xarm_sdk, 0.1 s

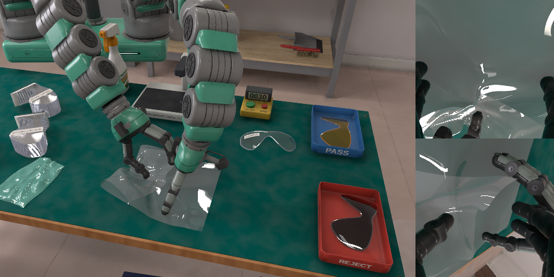R 718 300 50, 35 56 -75, 7 78 62, 67, tips 0 -45 146, 12 39 147, -12 39 147. L 752 347 17, -12 -28 -95, 95 -31 -3, 126, tips 0 76 145, 12 -74 146, -12 -74 146. Camera 1374 393 621, -80 3 -60, 3 100 1
right.set_servo_cartesian([718.5, 300.4, 49.9, 140.7, 13.7, 163.7])
right.set_gripper_position(455)
right.move_thumb(0.0, -45.3, 145.6)
right.move_index(11.5, 39.3, 146.8)
right.move_middle(-11.5, 39.3, 146.8)
left.set_servo_cartesian([751.8, 346.7, 16.5, -178.4, 17.8, 72.3])
left.set_gripper_position(850)
left.move_thumb(0.0, 75.6, 145.1)
left.move_index(11.5, -73.8, 146.5)
left.move_middle(-11.5, -74.2, 146.4)

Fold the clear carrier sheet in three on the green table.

right.set_servo_cartesian([723.7, 279.7, 80.2, 137.6, 11.3, 163.5])
right.set_gripper_position(733)
right.move_thumb(0.0, -73.3, 141.6)
right.move_index(11.5, 58.3, 146.9)
right.move_middle(-11.5, 58.3, 146.8)
left.set_servo_cartesian([751.6, 345.9, 15.7, -178.0, 17.8, 72.5])
left.move_thumb(0.0, 76.2, 144.8)
left.move_index(11.5, -74.6, 146.5)
left.move_middle(-11.5, -74.1, 147.3)
